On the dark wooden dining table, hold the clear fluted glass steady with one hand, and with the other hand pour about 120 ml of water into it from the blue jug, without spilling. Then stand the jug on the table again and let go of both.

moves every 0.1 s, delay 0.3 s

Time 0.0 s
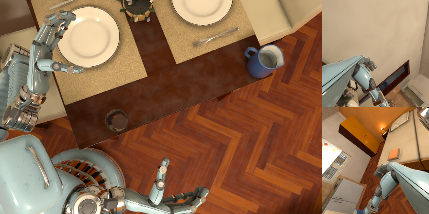C583 R513700230558512580573536442108t516523626i525655627m507655627r489656622l472656603e489702155 L445685313598484512515520403108t516477626i525345627m507345627r489344622l472344603e384750321

hold
R505497509500496501500
R514492525500490504500
R522489537500487505500 L500500500
R527489541500486504500e517504514
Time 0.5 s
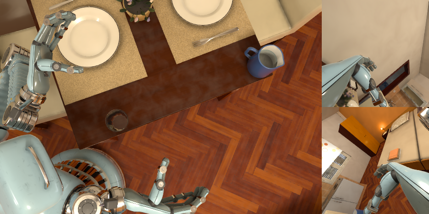C583 R513699231556513582574536443108t516523626i525655627m507655627r489656622l472656603e490702156 L445685313598484512515520403108t516477626i525345627m507345627r489344622l472344603e384750321

R529489542500485503500e512503510
R531490541499486502500e516505514
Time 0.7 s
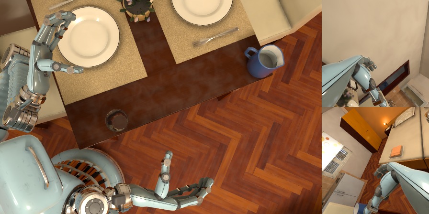C583 R518697240547515587578539451108t516523626i525655627m507655627r489656622l472656603e495703160 L445685314598484512515520403108t516477626i525345627m507345627r489344622l472344603e384750321

R534493541499488500500
R536496541499489499500
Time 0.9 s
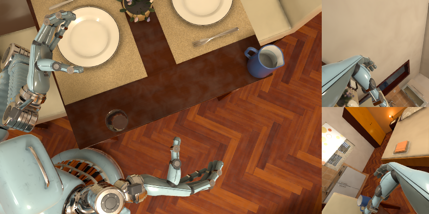C583 R524695249537517592582542460108t516523626i525655627m507655627r489656622l472656603e498704162 L445685313598484512515520403108t516477626i525345627m507345627r489344622l472344603e384750321

R536499539498490498500
R537502538498491497500
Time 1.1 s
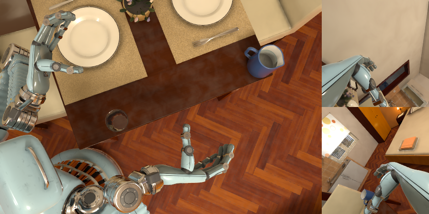C583 R531693258528518594585542467108t516523626i525655627m507655627r489656622l472656603e503705167 L445685314598484512515520403108t516477626i525345627m507345627r489344622l472344603e384750321

R538506537497492496500
R538509536496493495500
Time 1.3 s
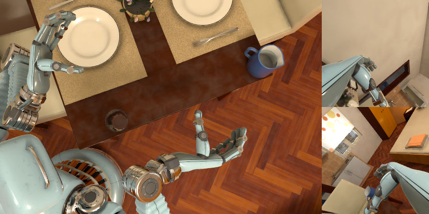C583 R541693269519520596588540474108t516523626i525655627m507655627r489656622l472656603e507707172 L445685313598484512515520403108t516477626i525345627m507345627r489344622l472344603e384750321

R537513536495494494500
R537516535495495494500
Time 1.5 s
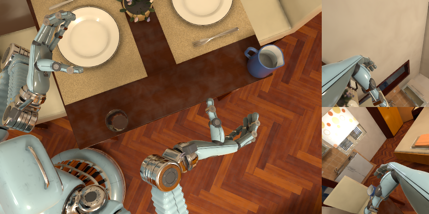C583 R547695275514522596590538478108t516523626i525655627m507655627r489656622l472656603e511710177 L445685313598484512515520403108t516477626i525345627m507345627r489344622l472344603e384750321

R536520534494496493500
R534523533493496492500
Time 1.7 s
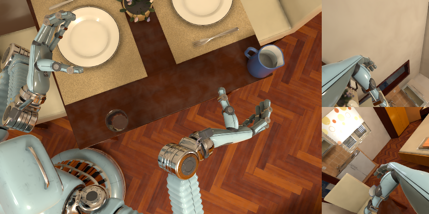C583 R555697283510526596592533481108t516523626i525655627m507655627r489656622l472656603e517715184 L445685313598484512515520403108t516477626i525345627m507345627r489344622l472344603e384750321

R532526532492496491500e508518524
R531529531491496491500e505513521
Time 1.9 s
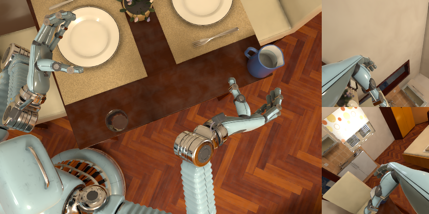C583 R563702290508530595594528483108t516523626i525655627m507655627r489656622l472656603e522722193 L445685314598484512515520403108t516477626i525345627m507345627r489344622l472344603e384750321

R528531530489496491500
R526533529488496490500
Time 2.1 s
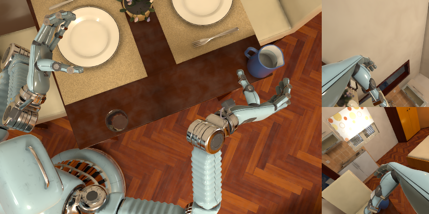C583 R571708297506536593597522485108t516523626i525655627m507655627r489656622l472656603e524726198 L445685314598484512515520403108t516477626i525345627m507345627r489344622l472344603e384750321

R524535528488496489500
R522536527488495489500
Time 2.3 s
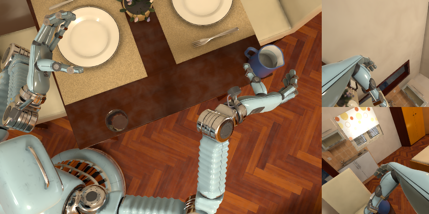C583 R577715303506544590598514487108t516523626i525655627m507655627r489656622l472656603e525729203 L445685313598484512515520403108t516477626i525345627m507345627r489344622l472344603e384750321

R519537526487495488500
R515537524486495488500
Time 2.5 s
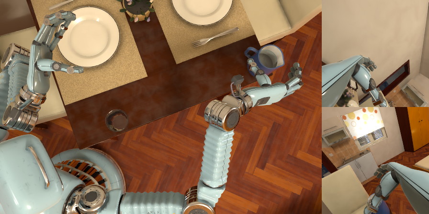C583 R583723309506552585599505490108t516523626i525655627m507655627r489656622l472656603e525733209 L445685314598484512515520403108t516477626i525345627m507345627r489344622l472344603e384750321

R512533521487496490500
R509527517490496491500
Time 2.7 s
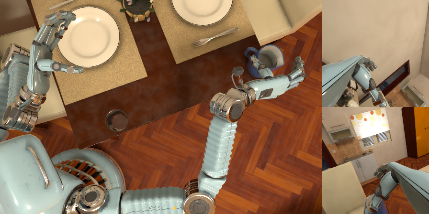C583 R588734316507562578600494495108t516523626i525655627m507655627r489656622l472656603e525737213 L445685314598484512515520403108t516477626i525345627m507345627r489344622l472344603e384750321

R505518511493497494500
R502508504497499497500
